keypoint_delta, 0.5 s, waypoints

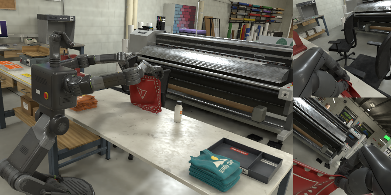R 116 465 1938, 36 84 41, 55 -55 63, 0, tips 16 40 124, 22 51 126, 4 49 126, -13 47 122, -27 49 109. L -124 464 2144, 36 84 41, 33 29 -90, 0, tips 12 -40 124, 21 -49 125, 3 -51 126, -13 -47 122, -28 -49 109. Base. Camera 778, 2 31 95, 100 -6 0

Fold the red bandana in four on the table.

R484539461491507490492509491t503528487i497480491m501490494r500500500l500501500 L484541463491506490491508491t506472487i498515493m501510495r500500500 B500500500
